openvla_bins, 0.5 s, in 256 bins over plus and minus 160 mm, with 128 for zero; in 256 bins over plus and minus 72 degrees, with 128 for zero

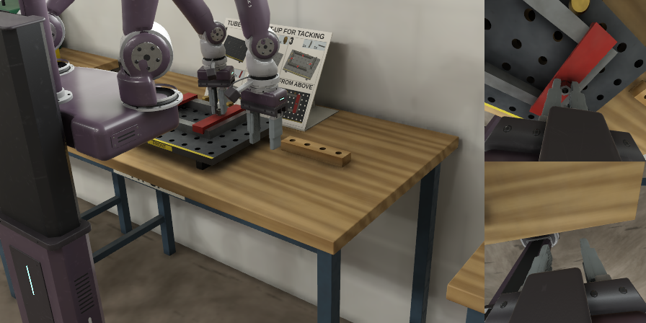R 51 -49 1397, 4 90 44, 77 25 -59, 48. L -66 -151 1785, 7 90 43, 96 5 -26, 16. Base. Camera 1603, -5 -90 -44

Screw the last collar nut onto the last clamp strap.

128 128 128 128 128 128 129 128 128 128 136 218 172 0 128 128 128
